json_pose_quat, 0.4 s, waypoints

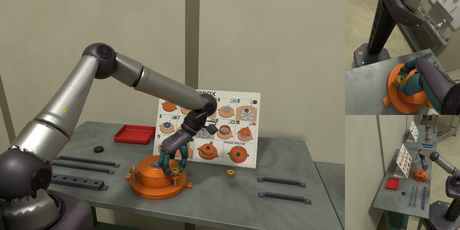R 438 -213 89, 0 0 -100, -62 78 0, 24, tips 16 26 125, 24 65 126, 6 66 126, -10 41 66, -21 39 60. Base. Camera -298 -445 586, 89 29 -36, 30 -95 -1
{"arm": {"position": [0.438, -0.213, 0.089], "rotation": [0.002, -0.329, 0.944, 0.000], "gripper": 0.024, "thumb": [0.016, 0.026, 0.125], "index": [0.024, 0.065, 0.126], "middle": [0.006, 0.066, 0.126], "ring": [-0.010, 0.041, 0.066], "little": [-0.021, 0.039, 0.060]}, "base": [0.000, 0.000, 0.000]}

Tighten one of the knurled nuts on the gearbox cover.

{"arm": {"position": [0.438, -0.214, 0.089], "rotation": [0.000, 0.033, 0.999, 0.000], "gripper": 0.007, "thumb": [0.017, 0.044, 0.120], "index": [0.023, 0.058, 0.124], "middle": [0.006, 0.057, 0.123], "ring": [-0.010, 0.041, 0.063], "little": [-0.020, 0.039, 0.056]}}
